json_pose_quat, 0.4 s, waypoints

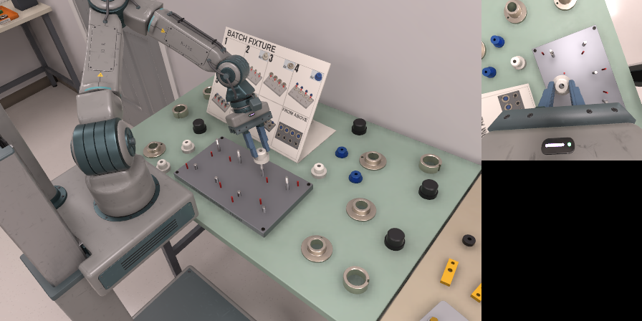R 398 -137 116, -10 -39 -91, -97 26 0, 28. Base. Camera -169 -729 850, 47 56 -68, 68 -72 -12
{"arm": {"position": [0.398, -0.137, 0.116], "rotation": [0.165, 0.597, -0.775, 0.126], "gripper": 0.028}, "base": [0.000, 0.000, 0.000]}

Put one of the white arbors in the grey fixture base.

{"arm": {"position": [0.395, -0.135, 0.106], "rotation": [0.167, 0.594, -0.777, 0.126], "gripper": 0.000}}
